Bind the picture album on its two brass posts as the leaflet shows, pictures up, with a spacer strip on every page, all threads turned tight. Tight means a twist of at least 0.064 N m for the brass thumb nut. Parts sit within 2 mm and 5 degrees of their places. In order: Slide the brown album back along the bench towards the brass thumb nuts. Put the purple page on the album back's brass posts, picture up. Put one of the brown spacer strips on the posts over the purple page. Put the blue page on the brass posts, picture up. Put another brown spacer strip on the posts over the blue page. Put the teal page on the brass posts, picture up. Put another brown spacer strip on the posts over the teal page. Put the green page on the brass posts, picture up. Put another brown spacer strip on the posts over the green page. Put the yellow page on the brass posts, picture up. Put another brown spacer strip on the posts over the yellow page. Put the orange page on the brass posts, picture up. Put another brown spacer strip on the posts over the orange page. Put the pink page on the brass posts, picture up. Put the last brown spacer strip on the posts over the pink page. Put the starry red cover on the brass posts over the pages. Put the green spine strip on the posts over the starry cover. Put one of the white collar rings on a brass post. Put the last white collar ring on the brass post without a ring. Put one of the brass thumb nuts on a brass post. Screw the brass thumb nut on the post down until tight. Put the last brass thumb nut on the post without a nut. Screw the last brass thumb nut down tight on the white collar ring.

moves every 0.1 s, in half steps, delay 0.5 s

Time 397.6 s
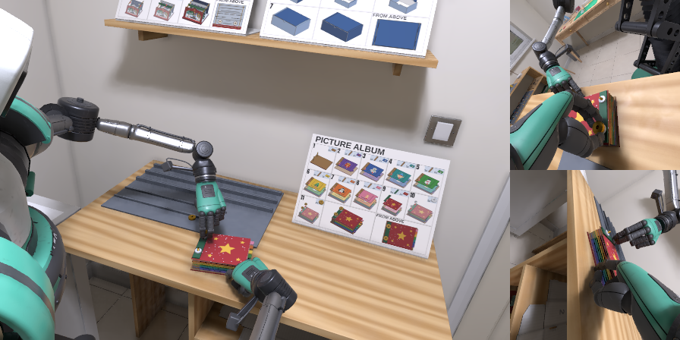C527 R508669416516589543434477572000t533578594i529610621m506540564r490537559l478537554e493618302 L475654450502600497479503598014t514468624i523437625m506439624r490457556l478459551e395582462

L502498497502550504500t499498500i500501500m500501500
L501498498501498503500t499501500i500499500m500499500
L499500502500444500500t499501500i500499500m500498500e478498511
L497502501500408500500t499502500i500498500m500498500
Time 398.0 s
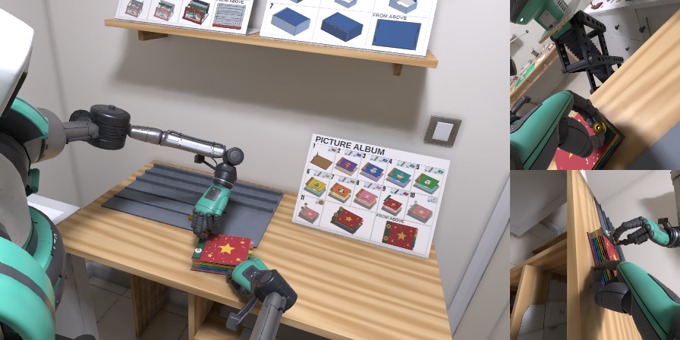C527 R508669416516589543434477572000t533578594i529610621m506540564r490537559l478537554e493618302 L475654450500600497556503583014t514468624i523437625m506440624r490457556l478459551e415584457

L496502502500394500500t500502500i500498500m500498500
L496502502498392499500t501505500i500495500m500495500r500501502l500501501e416498526
L496500502499392497500t501505500i500496500m500494501r500501504l500501503
L495500502499392497500r500503505l501503504
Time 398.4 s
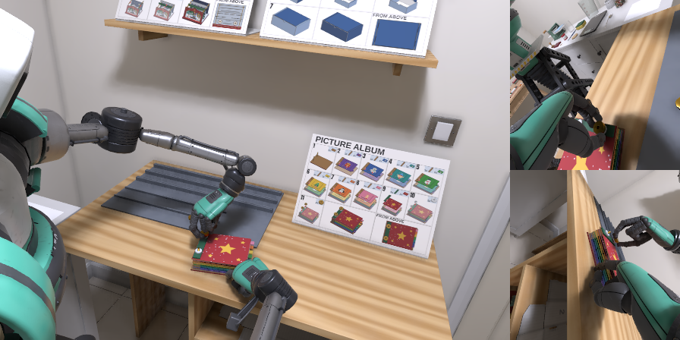C527 R509669416516589543434477572000t533578594i529610621m506540564r490537559l478537554e493618302 L475654450498600498583503556017t515469624i524436626m506439624r490457556l478459551e422584455

L496500500499390497500r500501506l501501505
L496500500499390497500
L496498500499392497500r500499503l500500503
L496500500499398497500r500500502
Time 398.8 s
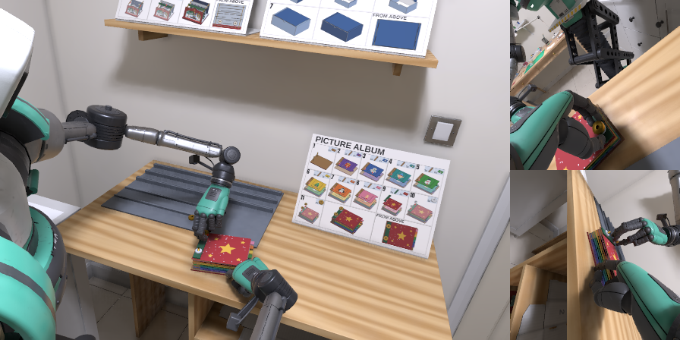C527 R509669416516589543434477572000t533578594i529610621m506540564r490537559l478537554e493618302 L475655450499600497525503597023t514473624i524433626m506435624r490458557l478459551e409584459

Ri500499501 L497500498499416497500r500500502l500500502
L499498497499430497500
L499498497501436498500
L499498497501438498500
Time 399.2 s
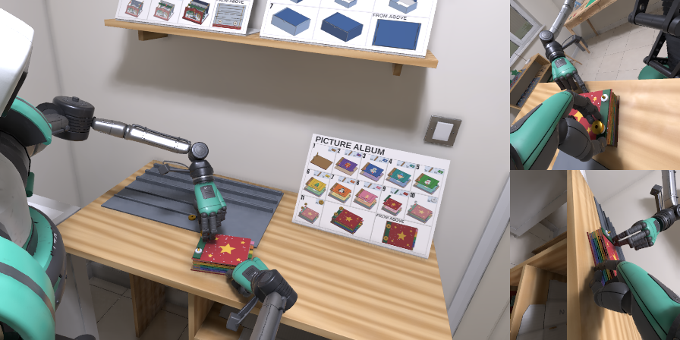C527 R508669416516589543434477572000t533578594i529610621m506540564r490537559l478537554e493618302 L475655451501600498447503585031t514476624i524430626m506431625r490460563l479461557e387581462

L499500497501440498500
L499500497501440498500
Ri500500499 L501500498500436500500
L501498498501426498500e519508504
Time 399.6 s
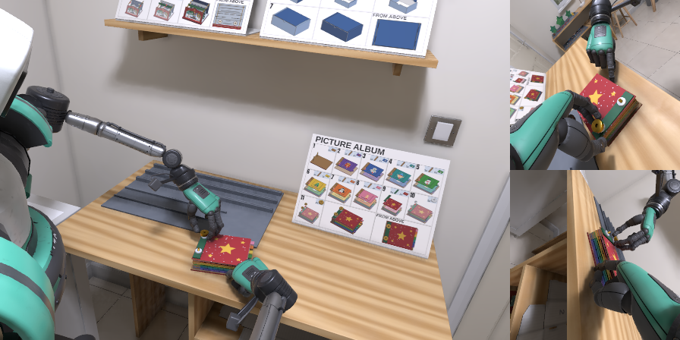C527 R508669416516589543434477572000t533578594i529610622m506540564r490537559l478537554e493618302 L474654450503600499407503536031t514476624i524430626m506431625r490459566l478461559e374576461

L503498499501416498500
Ri500499501 L503496499502406497500
Ri500498501 L502498497501398498500
Ri500499501 L502498497501392498500e595540503
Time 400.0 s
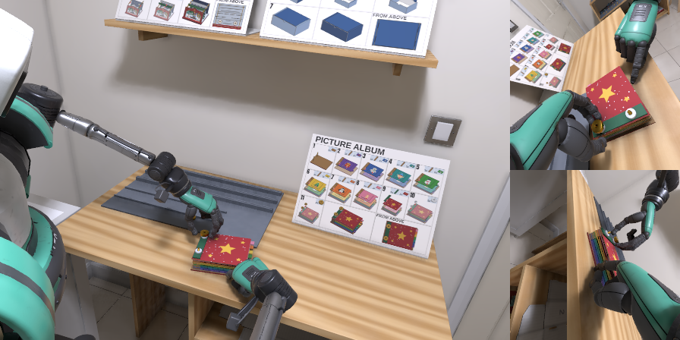C527 R508669416516589543434477572000t533578594i529610622m506540564r490537559l478537554e493618302 L474654450503600500400503493031t514476624i524430626m506431625r490459566l478461559e371576460

L502500497502394501500
L502500497502428504500
L501500498501470503500
L497500501
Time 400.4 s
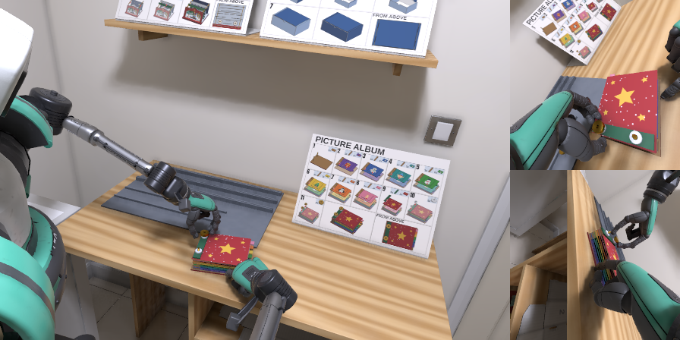C527 R508669416516589543434477572000t533578594i529610621m506540564r490537559l478537554e493618302 L474654450503600501422503437031t514476624i524430626m506431625r490459566l478461559e377579461

hold
hold
hold
Li500501500m500501500
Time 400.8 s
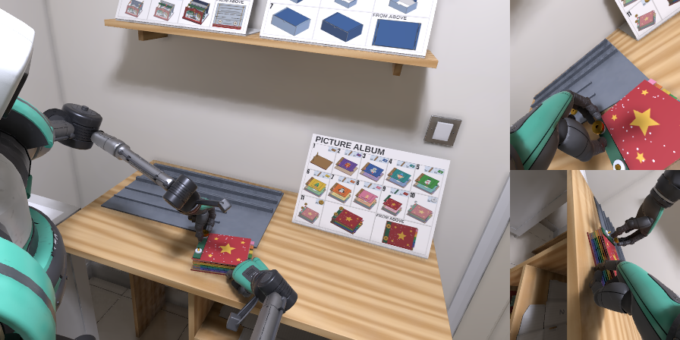C527 R509669416516589543434477572000t533578594i529610621m506540564r490537559l478537554e493618302 L475654449502600503480503402031t514476624i524430626m506431625r490459566l478461559e394587461

Lt501494500i500507500m500506500
Ri500499500 Lt501489500i500512500m500512500
Lt500489500i500506500m501507500
Lt500497500i500500499
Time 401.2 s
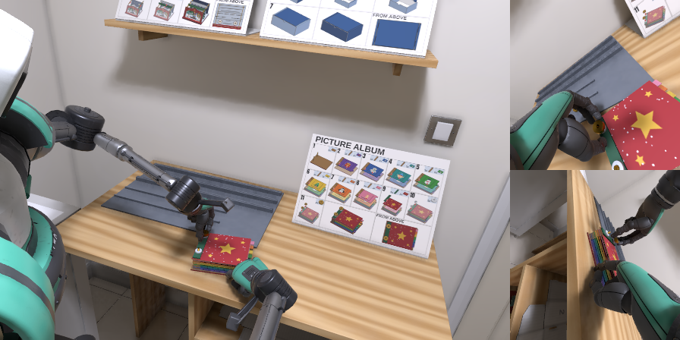C527 R508669416516589543434477572000t533578594i529610622m506540564r490537559l478537554e493618302 L474654449501600503482503402031t514476624i524430626m506431625r490459566l478461559e395587461

Lt500495498i499507498m500504498
Lt502484494i498514496m499510495r500500497l501500498
Lt503475490i497518494m499514493
Lt503472488i497518493m499514493r500500497l501500497
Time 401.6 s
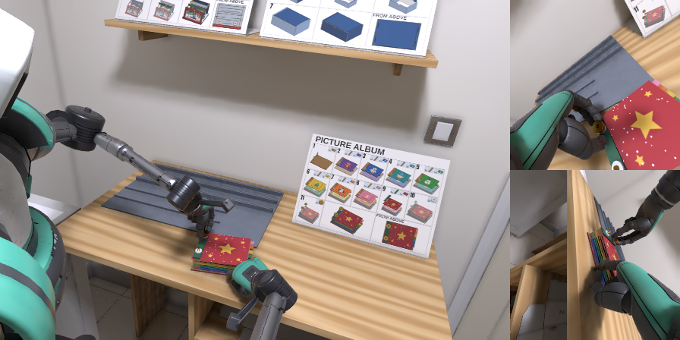C527 R508669416516589543434477572000t533578594i529610622m506540564r490537559l478537554e493618302 L474654449501600503482504402020t515471624i524435626m506437626r490459566l478461559e395587461

Lt504471487i497518493m499514493r500500497
Lr500500497l501500498
L501498498500502500500t504472488r500500497l500500498
L501498498500504500500t504473488r500500497l500500498
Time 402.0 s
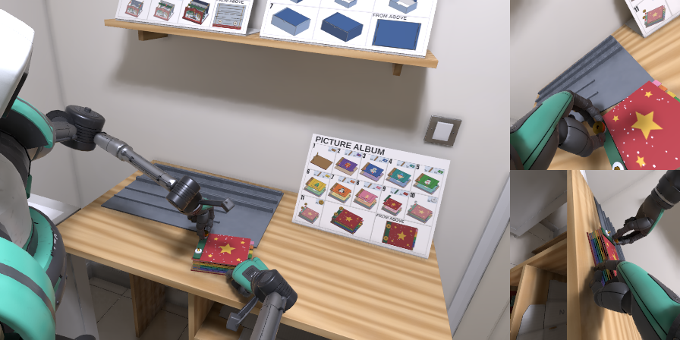C527 R508669416516589543434477572000t533578594i529610621m506540564r490537559l478537554e493618302 L474654450501600503482503402015t515469624i524437626m506439625r490459565l479461559e395587461

L502500501499530502500t504474489m500513494l500500498
L501500503499570502500t504475490i497517494r500499497l500499498
L498500503499598502500m500511495
L495502504499608502500t504475490i497516494l500499499
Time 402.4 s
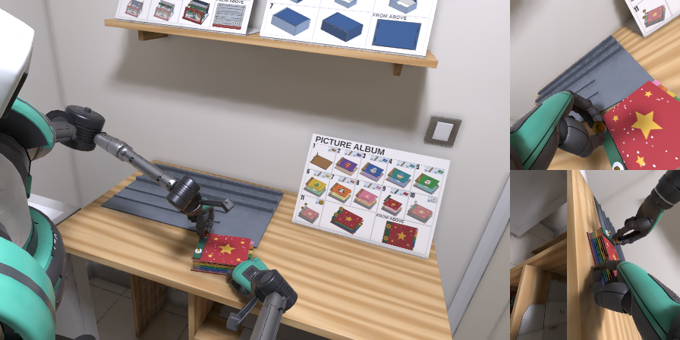C527 R508669416516589543434477572000t533578594i529610621m506540564r490537559l478537554e493618302 L474654449501600503482503402013t515467623i524438626m505440625r490460561l479461556e395587461

L495502504500604500500t504476490r499499499l500499499
L496502502500592500500m500510495
L496504502499584502500
L496504502497574501500t502476490r500499499l500499499
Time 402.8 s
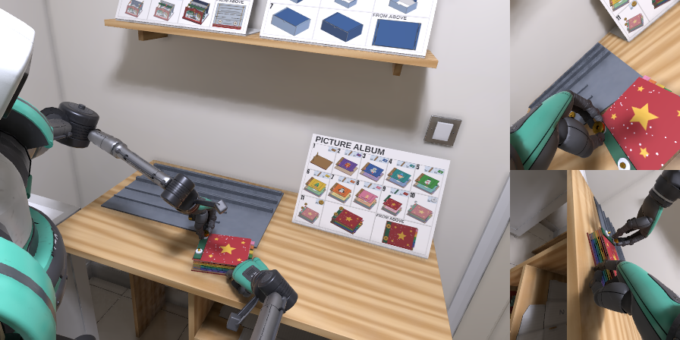C527 R509669416516589543434477572000t533578594i529610621m506540564r490537559l478537554e493618302 L475654450501600503459503409013t515468624i524438626m506441625r490459558l479460553e389585461

L498504503497564501500
L498504503497560501500
L498504503499560502500t502474490i498517494m499511495r500499500
L498504503499562502500
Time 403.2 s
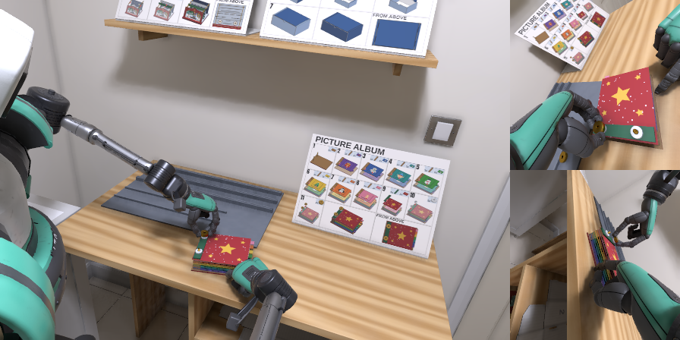C527 R508669416516589543434477572000t533578594i529610621m506540564r490537559l478537554e493618302 L474654450503600502408503461013t516468624i524437626m506441625r490458557l478459551e373577461

L499504502499564502500e531506506
L501504503499568502500
L501504503499582502500
L501502498496598502500t504475490m500510496
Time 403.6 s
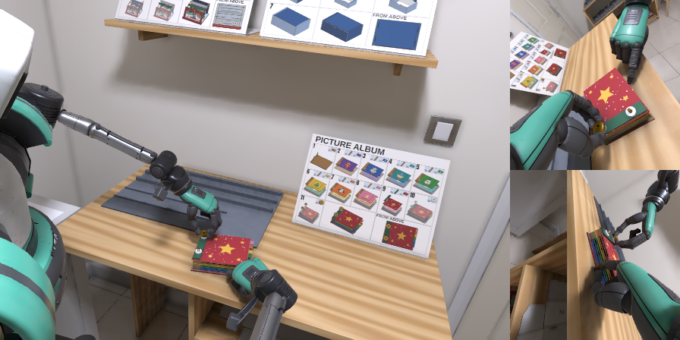C527 R508669416516589543434477572000t533578594i529610621m506540564r490537559l478537554e493618302 L474654450503600500401503511013t516468623i524438626m506441624r490457556l478458551e371575460

Ri501500500 L503502499498608503500e598526502
L503502499498610503500
L501500498499576502500
L501500498499532502500t502476491m500508496
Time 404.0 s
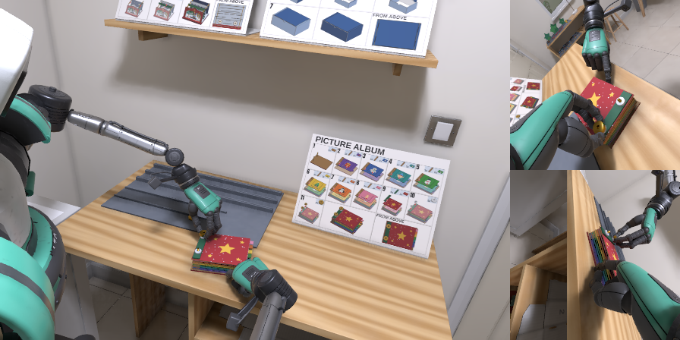C527 R509669416516589543434477572000t533578594i529610621m506540564r490537559l478537554e492618302 L475654450503600499416503555013t515468624i525438626m505441624r490457556l478458551e377577462

hold
Lt500477491i496516494m500506497
hold
hold
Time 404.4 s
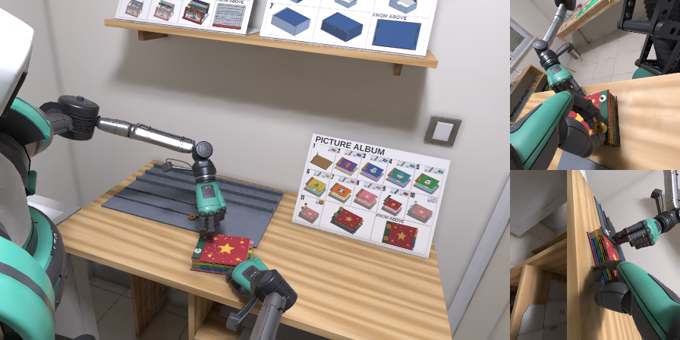C527 R508669416516589543434477572000t533578594i529610621m506540564r490537559l478537554e493618302 L475654450502600497477503597013t516468624i525438626m506442624r490457556l478458551e395582462

Ri500499501
L498502499500506500500
L500500500500534500500
L501500498500558500500
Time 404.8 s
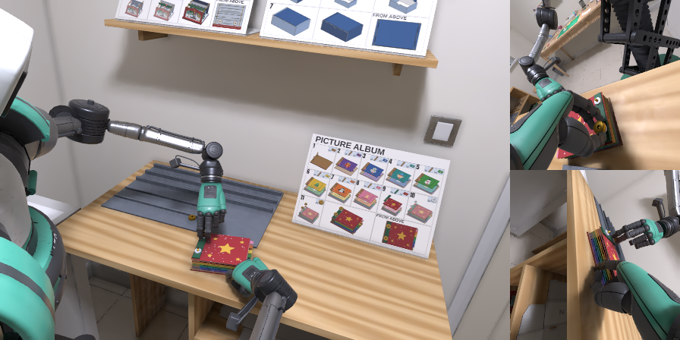C527 R508669416516589543434477572000t533578594i529610621m506540564r490537559l478537554e493618302 L475654450501600496490504599013t517468624i525438626m506442624r490457556l478458551e399583461

Ri500501499 L503500499499544502500t499476490
hold
L501500498502504501500
Ri500498500 Lt497476490i496518493
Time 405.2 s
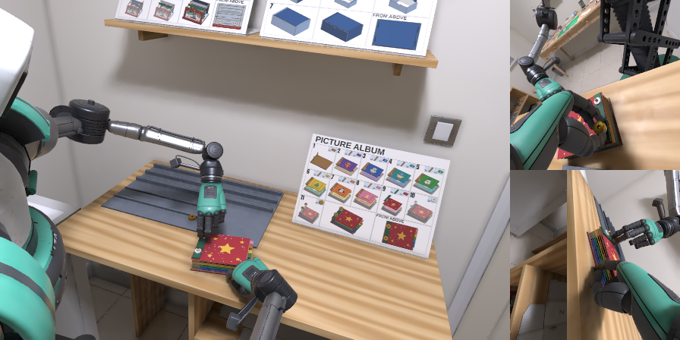C527 R508669416516589543434477572000t533578594i529610622m506540564r490537559l478537554e493618302 L475654450501600496492504600013t517468624i525438626m506443624r490457556l478458551e400583461

hold
Ri500498501 L500500500500502500500
Ri500497501 L500500500500512500500
L501500498500522500500t496475490e521496496
